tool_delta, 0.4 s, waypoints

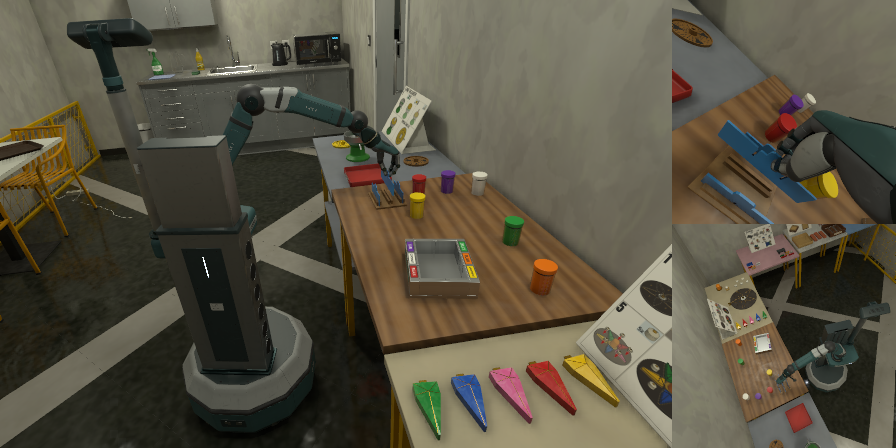R 161 575 1367, 0 100 0, 99 0 15, 0, tips 15 41 124, 22 53 125, 4 54 125. Base. Camera 691, -3 50 87, 100 6 0

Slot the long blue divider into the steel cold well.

R499500463500500500500t502523490i498486494m500491496 B500500500
